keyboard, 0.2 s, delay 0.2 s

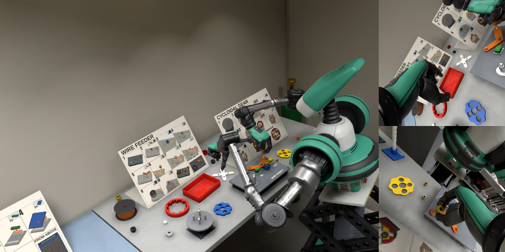R 244 1071 1648, 0 100 0, 78 0 -63, 17, tips 15 30 124, 24 62 125, 7 62 125, -10 43 56, -22 42 51. L 19 963 1412, -16 98 6, 25 10 -96, 33, tips 15 -14 124, 15 -79 126, 7 -44 74, -10 -41 66, -21 -39 59. Base. Camera 1169, -6 48 88, 99 12 0

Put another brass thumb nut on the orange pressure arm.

R> d1 f2 x15
